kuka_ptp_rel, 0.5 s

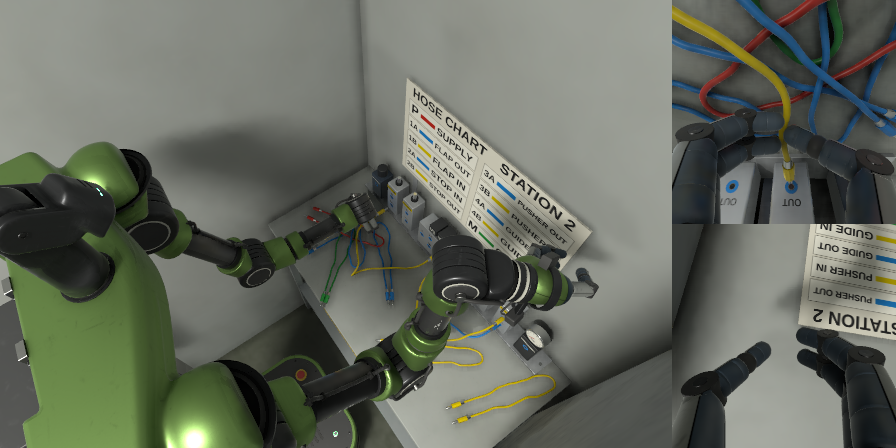R joints 1 42 130 -38 -101 -118, 645 -296 608, 82 0 -57, -15 97 -21, 24, tips 0 -21 145, 12 20 147, -12 20 147. L joints -2 15 76 -40 -76 -86, 619 267 38, 24 -3 -97, 14 99 0, 0, tips 0 8 130, 12 -8 131, -12 -9 130. Torso joints 723. Base. Camera 212 -380 1277, 22 48 -85, 83 -54 -10

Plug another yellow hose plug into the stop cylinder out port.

R: GRIP(23.8)
L: PTP_REL {A1 0.42, A2 0.22, A3 -0.72, A4 0.22, A5 1.83, A6 -0.61}
L: GRIP(0.1)
